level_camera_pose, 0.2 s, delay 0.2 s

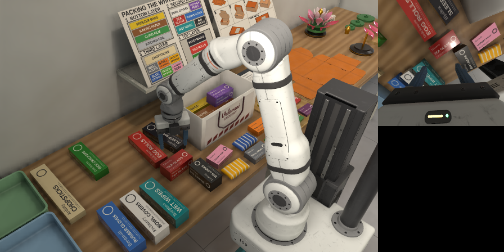R -55 804 840, 0 100 0, 97 0 24, 72. Base. Camera 986, 0 65 76, 100 0 0
R486701460500600500597500524072 B500500500

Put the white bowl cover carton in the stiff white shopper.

R475710437500600500589500546072
